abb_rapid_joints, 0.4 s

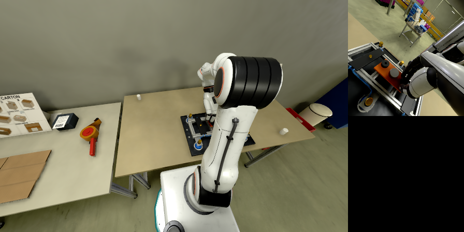R joints 16 16 107 -52 111 122, 416 -185 133, 0 0 -100, -98 -18 0, 22, tips 22 45 176, 34 88 178, 9 89 178, -14 57 92, -30 56 83. Torso joints 514. Base. Camera 16 142 725, 62 -12 -78, -19 -98 0
MoveAbsJ [16.1,16.0,106.7,-51.7,111.0,122.0], vmax, fine, tool0;
g_MoveTo 22.5;
Set_thumb [21.6,44.8,176.3];
Set_index [33.8,88.2,177.8];
Set_middle [9.1,89.0,178.1];
Set_ring [-13.8,57.4,92.1];
Set_little [-30.1,55.7,83.1];
Set_torso [514.3];
Set_base [0.0,0.0,0.0];

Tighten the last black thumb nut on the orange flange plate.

MoveAbsJ [22.0,19.6,101.7,-44.0,117.3,134.5], vmax, fine, tool0;
g_MoveTo 5.5;
Set_thumb [22.7,57.9,172.5];
Set_index [32.8,83.3,176.3];
Set_middle [8.6,80.9,175.4];
Set_ring [-13.8,57.4,85.5];
Set_little [-28.9,57.1,78.2];
Set_base [0.0,-0.1,0.0];
